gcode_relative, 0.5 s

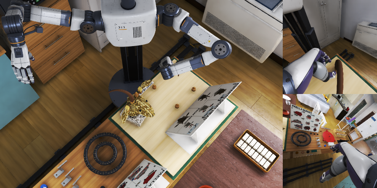R 416 -467 520, 0 0 -100, 100 0 0, 96, tips 15 -12 123, 21 106 124, 4 106 125, -13 107 122, -28 104 102. L 193 251 63, -17 47 -87, 94 34 0, 21, tips 15 -22 124, 15 -72 126, 6 -43 74, -10 -40 67, -21 -39 59. Base. Camera 1119 -25 1636, -43 3 -90, 10 99 -1

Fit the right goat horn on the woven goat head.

T2 G91 G1 X-8.0 Y20.1 Z-13.1 A0.1 B0.5 C0.5 S21.2
